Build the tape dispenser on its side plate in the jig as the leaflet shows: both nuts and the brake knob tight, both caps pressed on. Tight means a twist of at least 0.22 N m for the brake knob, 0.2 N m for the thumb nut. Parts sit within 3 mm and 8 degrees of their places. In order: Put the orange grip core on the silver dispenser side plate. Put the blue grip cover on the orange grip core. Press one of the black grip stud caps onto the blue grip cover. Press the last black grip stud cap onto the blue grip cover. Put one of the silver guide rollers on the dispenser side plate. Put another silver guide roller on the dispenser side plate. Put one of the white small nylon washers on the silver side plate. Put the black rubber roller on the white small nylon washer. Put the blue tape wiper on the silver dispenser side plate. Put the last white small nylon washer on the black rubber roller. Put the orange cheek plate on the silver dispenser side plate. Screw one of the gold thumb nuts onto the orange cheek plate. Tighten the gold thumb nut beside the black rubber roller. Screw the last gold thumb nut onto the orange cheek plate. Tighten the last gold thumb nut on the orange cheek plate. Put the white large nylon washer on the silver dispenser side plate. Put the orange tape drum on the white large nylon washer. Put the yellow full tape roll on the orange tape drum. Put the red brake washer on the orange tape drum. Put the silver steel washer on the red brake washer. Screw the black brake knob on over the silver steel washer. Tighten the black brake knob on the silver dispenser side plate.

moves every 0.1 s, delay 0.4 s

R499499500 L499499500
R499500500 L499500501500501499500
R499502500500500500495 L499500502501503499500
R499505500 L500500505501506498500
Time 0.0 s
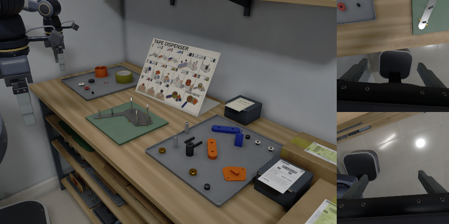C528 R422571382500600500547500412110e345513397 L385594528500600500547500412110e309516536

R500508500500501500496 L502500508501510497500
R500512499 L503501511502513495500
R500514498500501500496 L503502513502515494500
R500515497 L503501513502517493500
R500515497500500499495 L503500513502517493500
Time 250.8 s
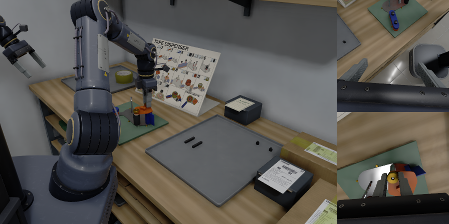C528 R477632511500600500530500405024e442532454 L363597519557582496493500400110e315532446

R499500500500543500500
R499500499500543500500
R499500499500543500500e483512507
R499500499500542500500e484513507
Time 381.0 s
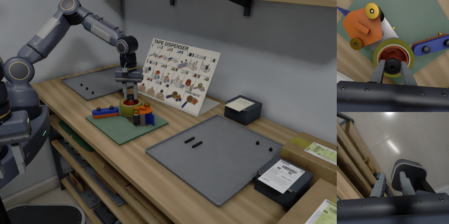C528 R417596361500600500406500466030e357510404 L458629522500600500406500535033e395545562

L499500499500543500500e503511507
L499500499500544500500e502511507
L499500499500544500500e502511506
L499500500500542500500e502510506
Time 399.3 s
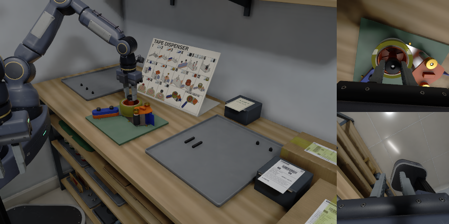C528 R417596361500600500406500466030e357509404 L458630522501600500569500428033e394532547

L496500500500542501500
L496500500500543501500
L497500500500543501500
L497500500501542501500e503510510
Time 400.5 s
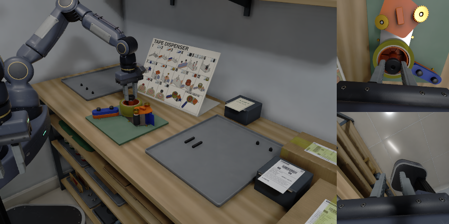C528 R417596361500600500406500466030e357509404 L458630522500600500414500449033e394540558

L498500501500543500500
L498500501500543500500
L498501501500543500500
L498501501500542500500e502511508
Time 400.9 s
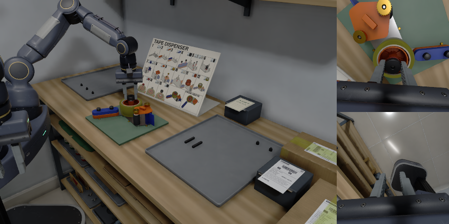C528 R417596361500600500406500466030e357510404 L458630522500600500400500507033e395544561

L497501501500542500500e502512509
L497501501500542500500e502512508
L497501500500542500500e502511507
L497501500501543500500e502511506
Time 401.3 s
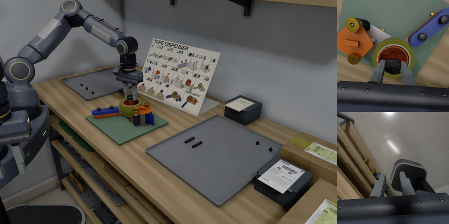C528 R417596361500600500406500466030e357510404 L458630522500600500422500563033e395547564

L497501500501543500500
L497501500500540501500
L497501500500533501500
L497501500500525501500
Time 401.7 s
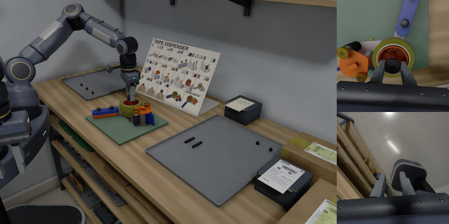C528 R417596361500600500406500466030e357510404 L458630522501600500472500596033e396552567

L497501500500514501500
hold
hold
L497501500500500501515
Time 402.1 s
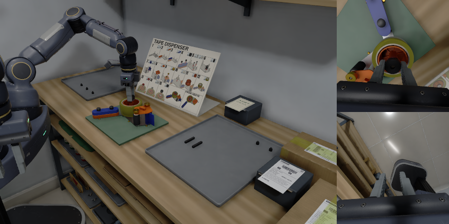C528 R417596361500600500406500466030e357510404 L458630522501600500526500597033e396554568

L497501500500500501514
hold
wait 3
L498500500
hold
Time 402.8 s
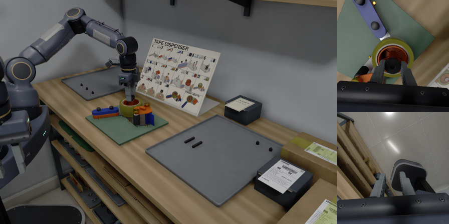C528 R417596361500600500406500466030e357510404 L458630522501600500531500595033e396555568

L500499500500499500500
L499499500500495500500
L499499500500489500500
L499499500501476499500e500497498
L500500500501463500500
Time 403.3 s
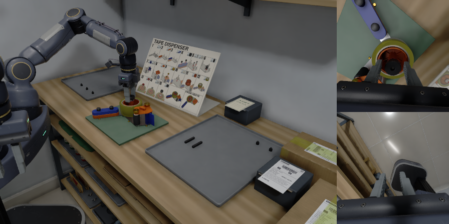C528 R416596361500600500406500466030e357510404 L457630522500600500531500595047e396555568

L500500500500453500500
L500498499500447500500
L499498499500444500500
L499499500500445499500e499490493
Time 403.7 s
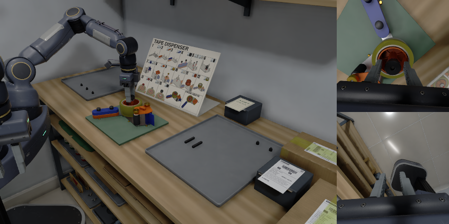C528 R416596361500600500406500466030e357510404 L457630522500600500506500600047e396553567

L499499500500444499500
L500499500500443500500
L500499500500444500500
L499500500500444500500
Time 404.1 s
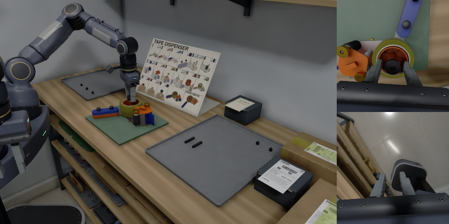C528 R416596361500600500406500466030e357510404 L458630522500600500429500570047e396548564

L498500500500445500500e500492492
L499499500500444500500e500493492
L499499500500445500500e500492491
L499498499500444500500
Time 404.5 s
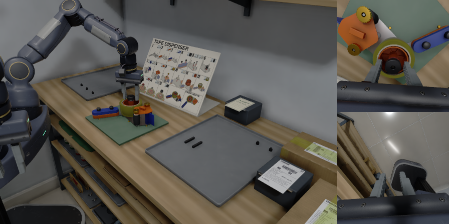C528 R417596361500600500406500466030e357510404 L458630522500600500400500507047e395543559

L499499499500444500500
L499499499500443500500
L499499499500444500500
L499499499500445500500e500494491
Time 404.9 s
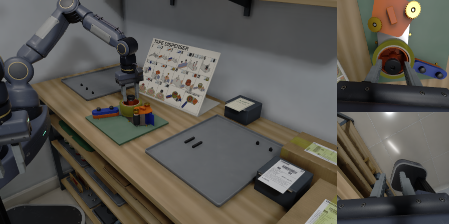C528 R416596361500600500406500466030e357510404 L458630522500600500425500433047e395539556

L499499500500444500500
L499499501500444500500
L499499500500445500500
L499499500500444500500
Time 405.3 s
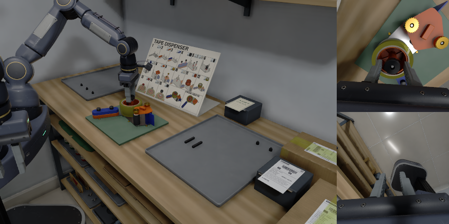C528 R416596361500600500406500466030e357510404 L458630522500600500496500400047e395535551

L499499500500443500500e500494490
L499499501500445499500e499494491
L499499501500444500500e500494490
L499499500500445500500e500494488
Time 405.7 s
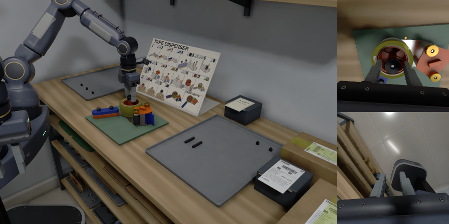C528 R416596361500600500406500466030e357510404 L458630522500600500577500437047e394532546

L499499500500444500500e501495488
L499500500500445500500e501495488
L499500500500449500500e501496489
L499500500500454500500
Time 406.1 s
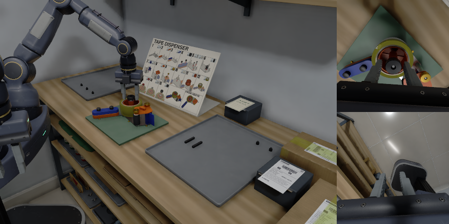C528 R416596361500600500406500466030e357509404 L458630522500600500599500511047e394529541

L499500500501468500500
L499499500501482500500
hold
L499499500500498500480
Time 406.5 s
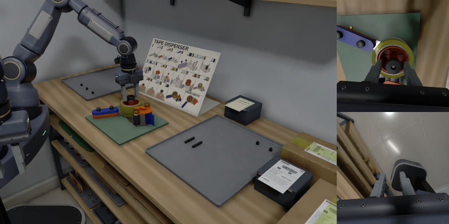C528 R416596361500600500406500466030e357510404 L458630522500600500572500570047e394528537

hold
hold
hold
hold
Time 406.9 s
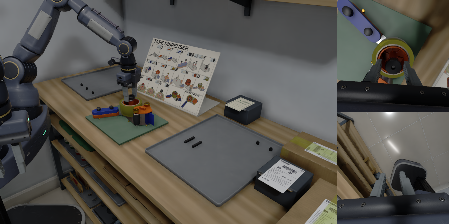C528 R416596361500600500406500466030e357510404 L458630522500600500553500585047e394527535

hold
hold
L498500499499500500493
hold
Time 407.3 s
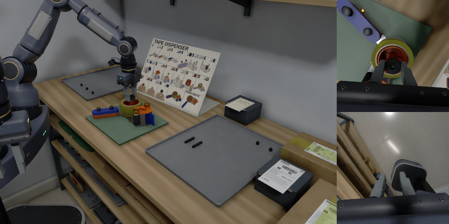C528 R417596361500600500406500466030e357510404 L458630522500600500553500585033e394527535

hold
L498499499500508500500
L498499498500517500500
L498500499500527500500
L497500499500534500500
L497500499500538500500
L498500499500539500500e501505512
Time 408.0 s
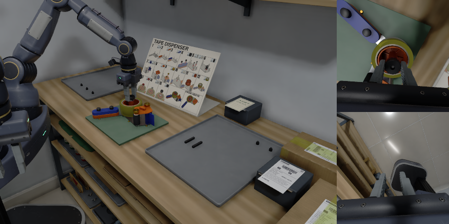C528 R417596361500600500406500466030e357510404 L458630522500600500565499576033e394527536

L498500499500538500500
L497500499500538500500
L497500498500539500500
L497500498500539501500
